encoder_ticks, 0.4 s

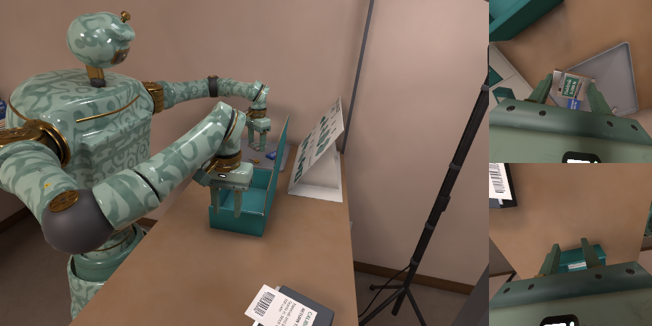R joints 103 32 -75 98 139 -132 25, 528 -137 168, 0 1 -100, -100 1 0, 40. L joints 99 68 -79 109 129 -118 130, 490 353 113, 0 0 -100, -76 66 0, 63. Torso joints 206. Base. Camera 696 -619 565, -22 85 -47, 97 26 0
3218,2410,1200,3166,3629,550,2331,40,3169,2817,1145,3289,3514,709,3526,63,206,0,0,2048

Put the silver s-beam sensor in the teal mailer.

3218,2410,1200,3167,3629,551,2331,40,3191,2647,1132,3355,3536,693,3507,51,206,0,0,2048
